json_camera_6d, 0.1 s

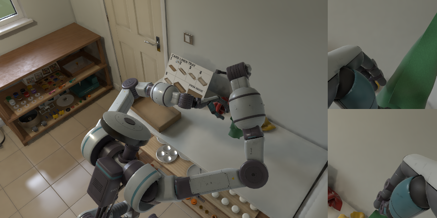R 416 -143 1440, 20 53 83, 51 -77 37, 0, tips 17 55 151, 30 57 153, 4 64 155. L 364 26 1606, 72 70 4, -60 65 -47, 46, tips 21 -25 153, 30 -91 154, 6 -91 154. Base. Camera 2293, -6 -71 -71
{"right": {"position": [0.416, -0.143, 1.440], "rotation": [-0.836, -0.350, 0.422, 0.512, -0.774, 0.372], "gripper": 0.000, "thumb": [0.017, 0.055, 0.151], "index": [0.030, 0.057, 0.153], "middle": [0.004, 0.064, 0.155]}, "left": {"position": [0.364, 0.026, 1.606], "rotation": [0.351, -0.309, -0.884, -0.602, 0.649, -0.466], "gripper": 0.046, "thumb": [0.021, -0.025, 0.153], "index": [0.030, -0.091, 0.154], "middle": [0.006, -0.091, 0.154]}, "base": [0.000, 0.000, 0.000]}

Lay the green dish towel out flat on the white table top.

{"right": {"position": [0.416, -0.143, 1.440], "rotation": [-0.836, -0.351, 0.422, 0.512, -0.774, 0.372], "gripper": 0.000, "thumb": [0.025, 0.082, 0.138], "index": [0.028, 0.039, 0.144], "middle": [0.006, 0.052, 0.148]}, "left": {"position": [0.376, 0.034, 1.605], "rotation": [0.350, -0.309, -0.884, -0.602, 0.649, -0.465], "gripper": 0.049, "thumb": [0.021, -0.023, 0.153], "index": [0.030, -0.093, 0.154], "middle": [0.006, -0.093, 0.154]}, "base": [0.000, 0.000, 0.000]}
